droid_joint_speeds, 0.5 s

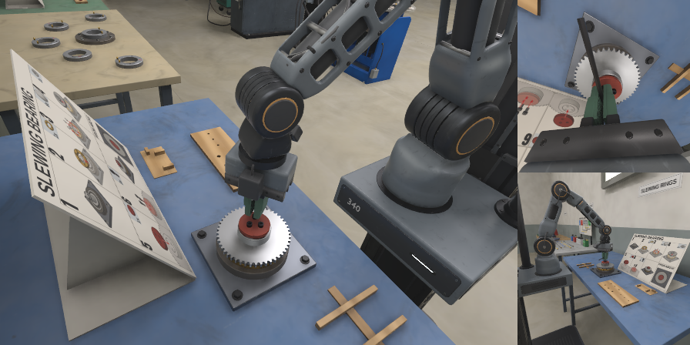R joints 12 14 121 -1 45 134, 426 -76 112, 0 -1 -100, -57 82 -1, 5. Torso joints 505. Base. Camera 652 214 482, -47 -61 -63, -83 55 8

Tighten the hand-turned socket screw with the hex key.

[0.00, -0.01, -0.01, 0.00, 0.02, 0.00, 1.00, 0.000, 0.000, 0.000, 0.000]
